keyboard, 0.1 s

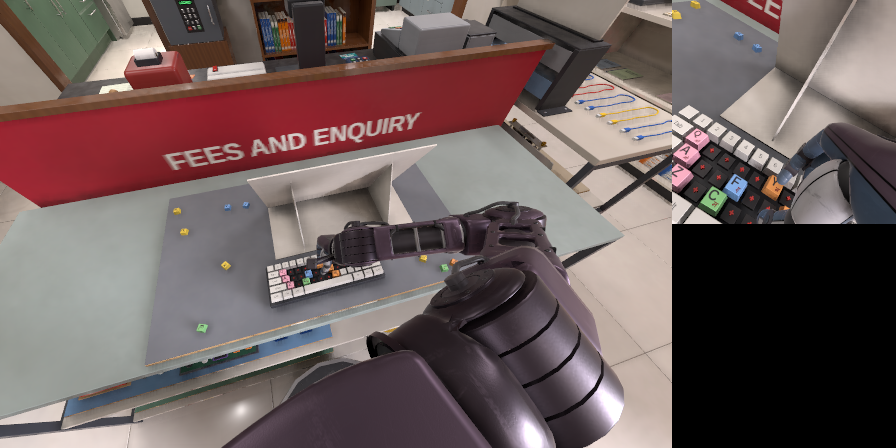R -37 551 274, -21 96 -20, -27 14 95, 15, tips 13 20 105, 13 58 105, 6 37 59, -9 34 52, -18 33 47. Base. Head -34 54. Camera 625, 0 81 58, 100 0 0

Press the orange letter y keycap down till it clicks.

> x1
